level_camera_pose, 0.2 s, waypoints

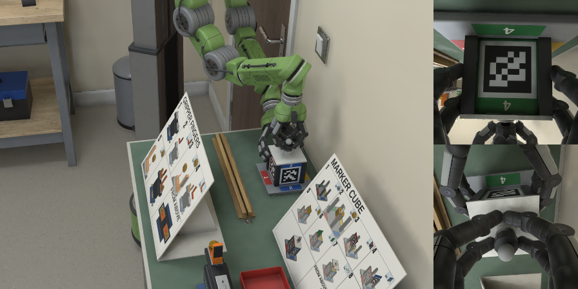R 239 1093 1466, 0 100 -1, 99 0 13, 0, tips 18 -10 143, 18 4 141, -18 20 146, -18 -20 146. L 232 1156 1486, 17 50 -85, 98 0 20, 91, tips 18 55 147, 18 -52 147, -18 -48 147, -18 51 147. Base. Camera 2025, 1 60 80, 100 -2 0
R560773617500600499599500513000t500500500i500500500m500500500r500500500 L558789621517550415598500520091t500500500i500500500m500500500r500500500 B500500500

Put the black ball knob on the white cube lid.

R560774617500600500600500497000t500501500i500499499m500484495r500516494 L558789622517550415598500520076t500491501i500520500m500516500r500481500
